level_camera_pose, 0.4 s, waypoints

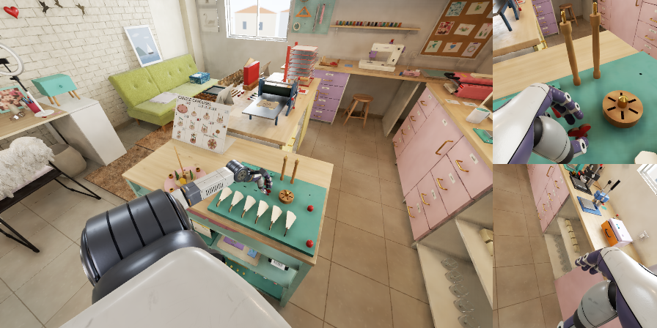R 446 297 104, 0 100 0, 93 0 38, 96, tips 15 -12 123, 21 106 124, 4 106 125, -13 107 122, -28 104 102. L 97 655 551, 40 90 -19, -44 0 -90, 26, tips 15 -26 124, 24 -67 126, 6 -67 125, -10 -40 66, -22 -39 60. Head 51 42. Camera 720, 0 67 74, 100 0 0
R611574276500600500593500538096t500500500i500500500m500500500r500500500l500500500 L524664388540590481456500410026t500500500i500500500m500500500r500500500l500500500 E500500

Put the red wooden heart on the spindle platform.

L524666388540590481456500410025l501500499
